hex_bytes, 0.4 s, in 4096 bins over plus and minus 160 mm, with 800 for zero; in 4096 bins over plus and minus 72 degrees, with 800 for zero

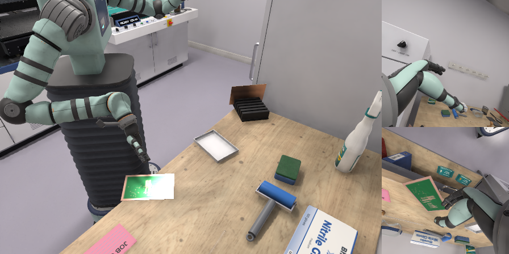R -152 568 569, 52 9 -85, 16 96 21, 30, tips 13 18 104, 18 61 105, 4 61 105. L 81 141 1119, -21 20 -96, -87 41 28, 81, tips 13 10 103, 18 -89 104, 3 -89 105. Camera 635, 0 62 79, 100 0 0

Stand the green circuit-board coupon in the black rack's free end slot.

8E09237718687566AEA02800800800800800800800800800800800800800800800000800800800800800800800800800
